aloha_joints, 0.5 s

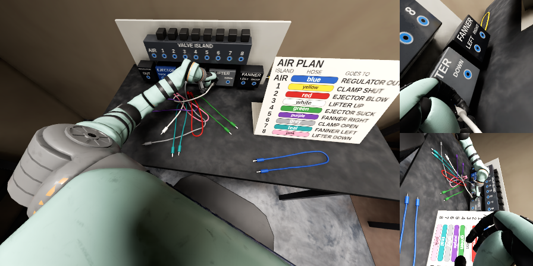R joints 18 144 -15 131 -12 36 78, 363 -271 292, 33 -9 -94, 25 97 0, 13, tips 14 22 90, 14 58 91, 5 36 62. L joints 34 43 -20 91 -157 65 168, 594 273 46, 20 1 -98, -92 34 -18, 0, tips 15 -31 91, 15 -48 92, 5 -37 63. Torso joints 275. Base. Head 30 56. Camera 100 35 535, 41 28 -87, 50 -87 -5
[0.587, 0.751, -0.352, 1.589, -2.738, 1.138, 2.938, 0.00, 0.015, -0.031, 0.091, 0.015, -0.048, 0.092, 0.005, -0.037, 0.063, 0.322, 2.509, -0.269, 2.290, -0.204, 0.620, 1.366, 0.16, 0.014, 0.022, 0.090, 0.014, 0.058, 0.091, 0.005, 0.036, 0.062, 0.275, 0.000, 0.000, 0.000, 0.522, 0.977]

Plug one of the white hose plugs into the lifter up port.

[0.600, 0.739, -0.357, 1.566, -2.741, 1.133, 2.935, 0.00, 0.016, -0.032, 0.090, 0.014, -0.047, 0.091, 0.005, -0.037, 0.063, 0.318, 2.508, -0.267, 2.288, -0.204, 0.620, 1.366, 0.16, 0.014, 0.022, 0.090, 0.014, 0.058, 0.091, 0.006, 0.036, 0.062, 0.275, 0.000, 0.000, 0.000, 0.522, 0.977]
